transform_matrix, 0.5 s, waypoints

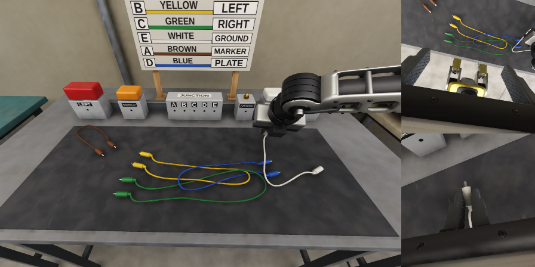R 494 -199 54, 50 -8 -86, -16 -99 0, 12. L 431 107 430, 0 0 -100, 0 -100 0, 110. Base. Head 0 43. Camera 123 0 385, 73 0 -68, 0 -100 0
right matrix: 0.853 -0.164 0.496 0.494 -0.142 -0.986 -0.082 -0.199 0.502 -0.001 -0.865 0.054; gripper: 0.012
left matrix: 1.000 0.002 0.002 0.431 0.002 -1.000 0.000 0.107 0.002 0.000 -1.000 0.430; gripper: 0.110
base: 0.000 0.000 0.000
head: 0.001 0.749

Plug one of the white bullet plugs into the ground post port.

right matrix: 0.862 -0.046 0.505 0.538 -0.041 -0.999 -0.022 -0.171 0.505 -0.002 -0.863 0.055; gripper: 0.000
left matrix: 1.000 0.002 0.001 0.431 0.002 -1.000 -0.001 0.107 0.001 0.001 -1.000 0.430
